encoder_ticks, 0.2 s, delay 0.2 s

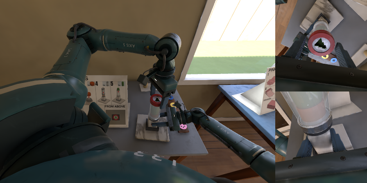R joints 64 2 -94 61 -35 61 -98, 354 183 77, -57 75 -34, 79 61 0, 40. L joints 108 53 -95 126 -76 91 -133, 351 186 241, 0 0 -100, 43 90 0, 71. Torso joints 382. Base. Head 43 42. Camera 90 57 537, 54 51 -67, 68 -73 0
2774,2068,976,2742,1649,2739,931,40,3277,2654,964,3480,1184,3088,536,71,382,0,0,2048,2536,2527

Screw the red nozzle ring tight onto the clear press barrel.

2771,2066,975,2739,1648,2738,928,60,3344,2656,1031,3481,1288,3159,549,71,382,0,0,2048,2535,2527
